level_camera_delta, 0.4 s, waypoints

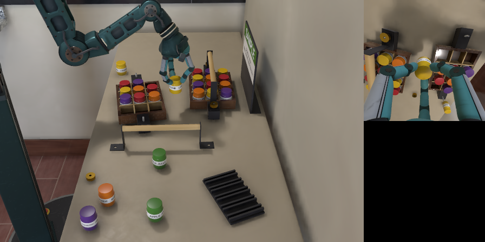R -28 653 1144, 0 100 0, -97 1 23, 31, tips 0 -25 151, 19 11 151, -22 13 151. Base. Camera 1632, 0 59 81, 100 1 0

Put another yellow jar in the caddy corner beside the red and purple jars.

R442502581501490501485t500528485i465480474m536479474 B500500500
